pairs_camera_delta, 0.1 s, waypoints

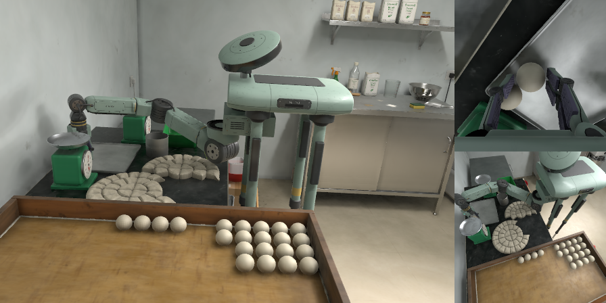R -644 25 1726, -5 93 36, 71 -22 67, 61. Base. Camera 717, 6 -93 -36

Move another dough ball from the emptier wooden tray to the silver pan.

position x=+2 y=-28 z=-11 rotation rx=+0.0 ry=-0.1 rz=+0.1 grip=-1 | base forward=+0 left=+0 turn_left=+0.0
